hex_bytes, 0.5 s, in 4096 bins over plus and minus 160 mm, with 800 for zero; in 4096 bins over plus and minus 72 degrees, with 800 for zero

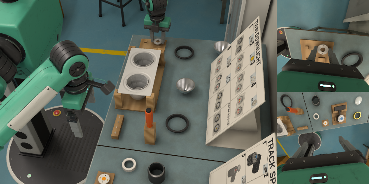R -194 749 599, 0 100 0, -19 0 -98, 110. L 24 1041 1260, 0 100 0, 96 0 -28, 39. Base. Camera 1868, -5 74 67, 100 6 0

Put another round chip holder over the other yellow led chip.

8008008008008008000007FC80A6BA804801800ABE800800800
